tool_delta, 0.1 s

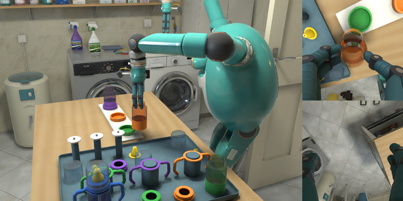R 88 240 1732, -1 100 0, -7 0 -100, 126, tips 0 -75 146, 12 74 147, -12 74 147. L -47 430 1050, 0 100 -1, 7 1 100, 37, tips 0 28 145, 12 -26 146, -12 -27 147. Base. Camera 580, 0 37 93, 100 0 0

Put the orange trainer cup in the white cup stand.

R500499502500500500500 L532542503500500500485t500489497i500509498m500510498 B500500500
